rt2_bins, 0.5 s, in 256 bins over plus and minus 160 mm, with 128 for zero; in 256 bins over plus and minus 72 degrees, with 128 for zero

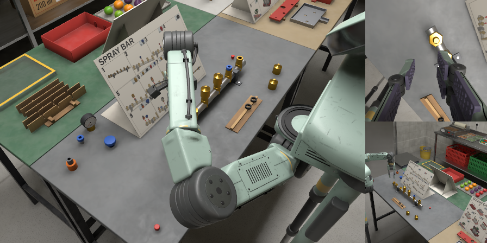R 552 63 163, 0 0 -100, 86 -50 0, 33. Base. Camera 190 562 830, 38 -55 -75, -82 -58 0

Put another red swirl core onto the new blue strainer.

0 128 128 128 128 128 128 185 127 139 128
